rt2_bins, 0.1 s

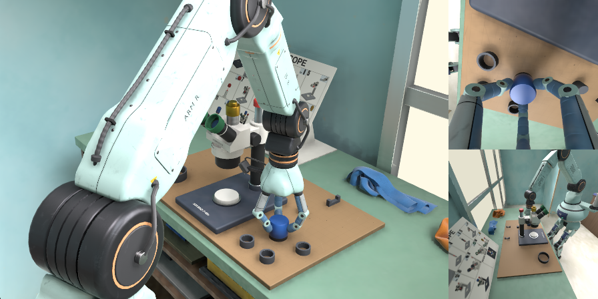R 495 14 49, 0 -1 -100, 89 -46 0, 37, tips 0 -27 145, 23 14 145, -22 13 145. Base. Camera -373 -405 701, 75 49 -44, 55 -84 1

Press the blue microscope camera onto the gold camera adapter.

0 128 128 133 128 128 128 215 128 128 128 128 128 128 128 128 128 128 128 128
